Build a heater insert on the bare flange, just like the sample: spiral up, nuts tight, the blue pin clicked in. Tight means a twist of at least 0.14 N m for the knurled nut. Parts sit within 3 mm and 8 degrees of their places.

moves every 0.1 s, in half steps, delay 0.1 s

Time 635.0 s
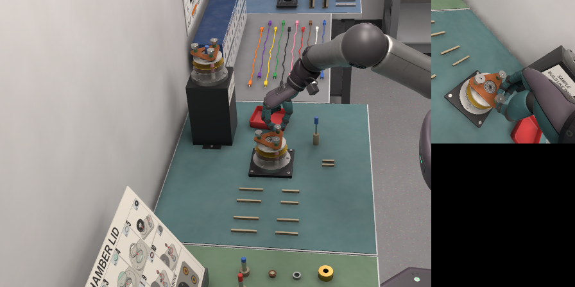C537 R526765625500600500400500494011t513534624i524561625m505559624r490543556l478542551e570667558

hold
hold
hold
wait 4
R499498496500510500500
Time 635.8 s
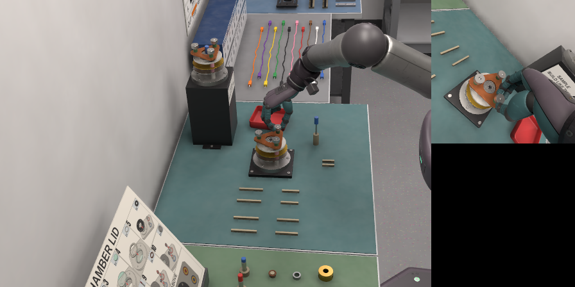C537 R526765625500600500400500494012t514533624i524561625m507559625r490543556l478542551e570667558

R499498496500518500500
R501498496500524500500
R501498496500526500500
R501498496500526500500t510529487
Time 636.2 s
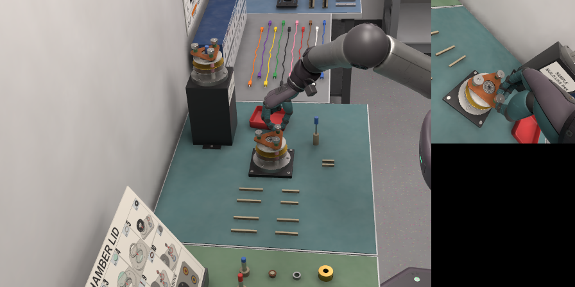C537 R526765625500600500400500505011t514533624i524561625m507559625r490543556l478542551e571666555

R501498496500526500500
R501498496500528500500e507504470
R499498496500528500500
R499498496500526500500
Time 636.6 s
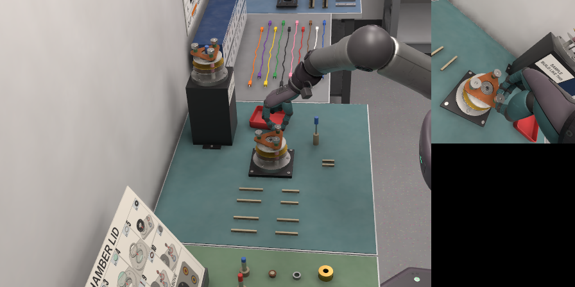C537 R526765625500600500402500521012t514533624i524561625m507559625r490543556l478542551e573666551

R499498496500526500500
R499498497500526500500
R499498497500526500500
R499498497500526500500
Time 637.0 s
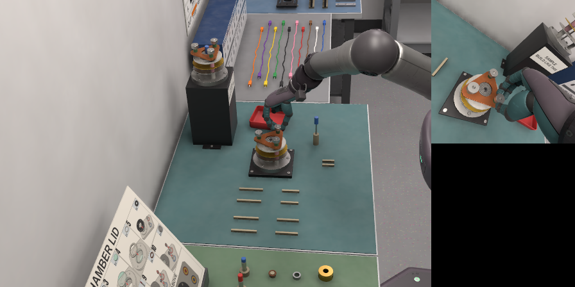C537 R526765625500600500407500536012t514533624i524561625m507559625r490543556l478542551e574666547

R499498496500526500500
R499498496500528500500t511530486i497483493
R499498496499528502500
R499498497499526502500e507506475
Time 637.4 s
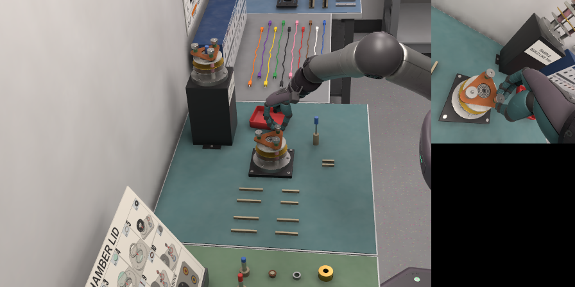C537 R526765625500600500414500550011t514533624i524561625m507559625r490543556l478542551e576666543

R499498497500526500500
R499498497500526500500
R497498497500526500500
R497498497500526500500
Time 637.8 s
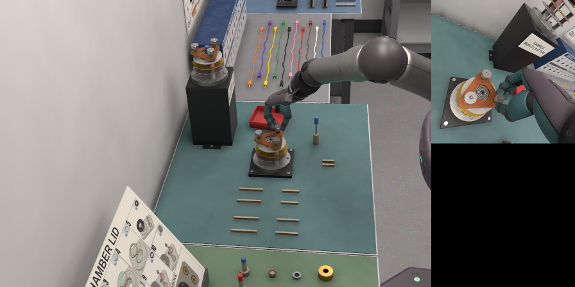C537 R526765625500600500423500563011t514533624i525561625m507559625r490543556l478542551e577667540

R499498497500526500500
R499498497500528500500
R499498497500528500500
R499498497500528500500
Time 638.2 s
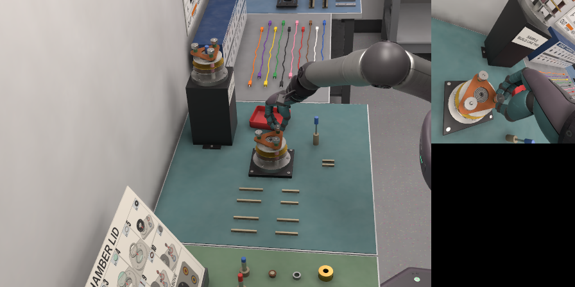C537 R526765625500600500434500575011t514534624i525561625m507559625r490543556l478542551e577670536

R497498497501526503500
R497498497501526503500t512529487
R497498497500526500500
R496498499500526500500
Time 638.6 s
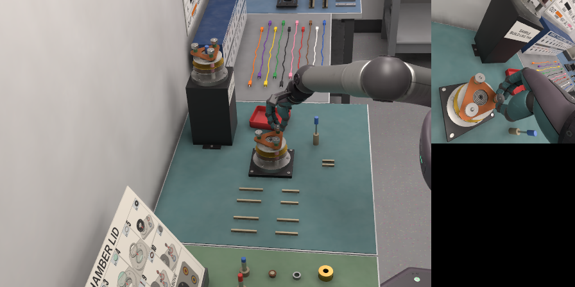C537 R526765625500600500447499585011t514534624i525561625m507559625r490543556l478542551e577676530

R496498499500526500500
hold
R496498499500510500500
Rt513530487i496482493
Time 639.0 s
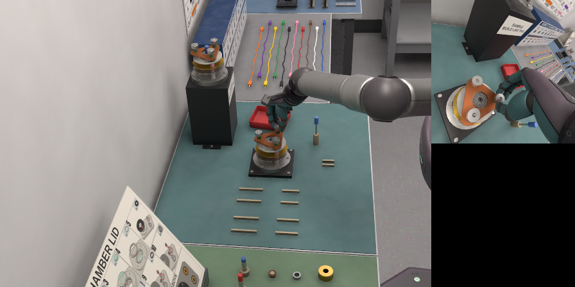C537 R526765625500600500458500591011t514534624i525561625m507559625r490543556l478542551e576683526

hold
hold
hold
hold
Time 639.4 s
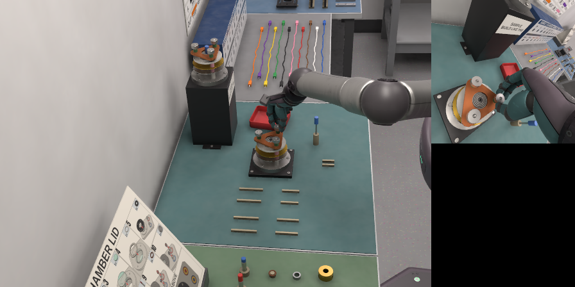C537 R526765625500600500459500591011t514533624i524561625m507559625r490543556l478542551e576683525

hold
hold
Rt514530486i496482492
hold
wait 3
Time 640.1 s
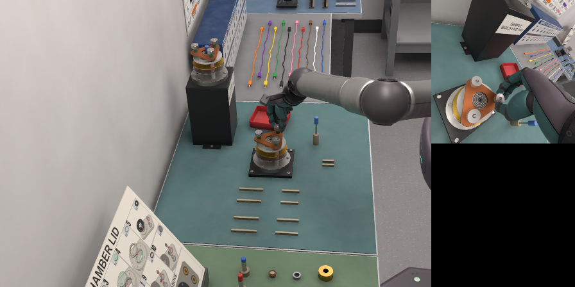C537 R526765625500600500459500591011t516533624i524561625m507558625r490543556l478542551e576683525

R496498499
hold
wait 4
R496498499499506502500e498520489
R496498499499514502500
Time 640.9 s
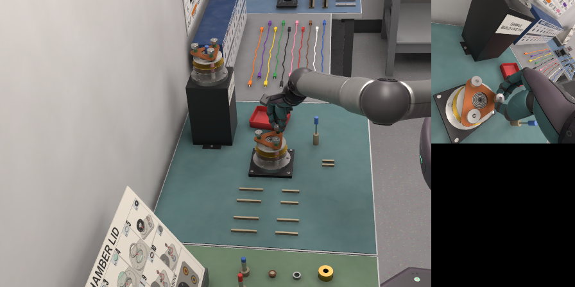C537 R526765625500600500460500591011t516533624i524561625m507558625r490543556l478542551e576684525

R498498499499518502500
R498498499500520500500
R498498499500520500500
R498498499502520501500t511530486m499491496
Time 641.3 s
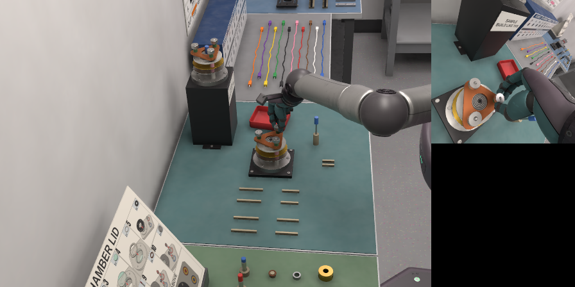C537 R526765625500600500470500595011t516533624i524562625m507558624r490543556l478542551e575690522

R498498499501520503500
R498498499500520500500
R498498499500520500500
R498498499500520500500
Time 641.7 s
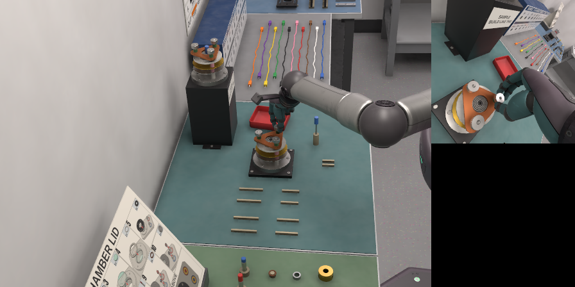C537 R526765624500600500481500598011t517534624i524562625m506558625r490543556l478542551e574696521

R498498499499520502500
R497498501499520502500
R497498501500520500500
R497498501500522500500
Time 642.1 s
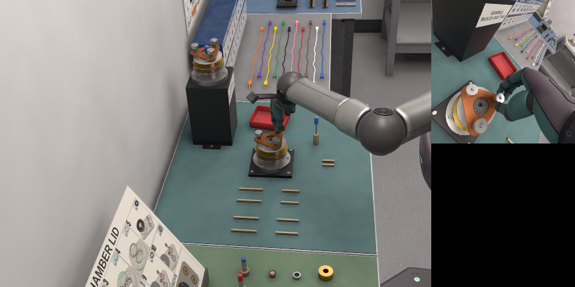C537 R526765624500600500493500600011t517534624i524562625m506558625r490543556l478542551e574700520

R497498501500520500500t510529487
R497498501499520502500
hold
R497498501500508500500
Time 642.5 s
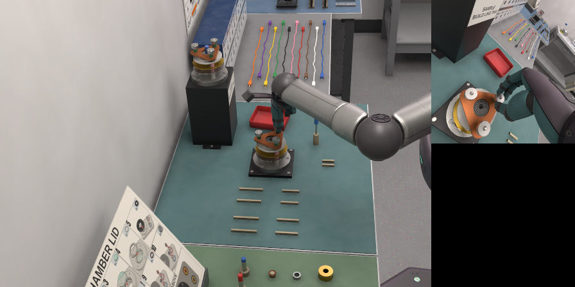C537 R526765624500600500504500600011t516534624i524562625m506558625r490543556l478542551e573703520

Re498514499
hold
hold
hold
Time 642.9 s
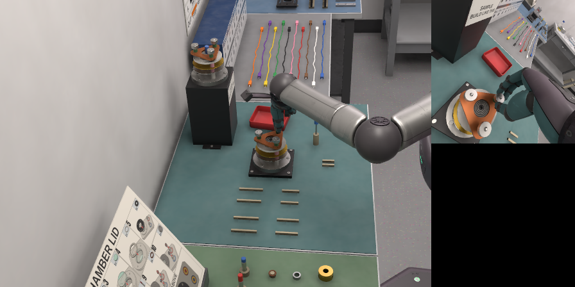C537 R526765624501600500506500600011t516534624i524562625m506558625r490543556l478542551e572705520

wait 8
Rt509529487
hold
hold
hold
hold
hold
R502498501
hold
hold
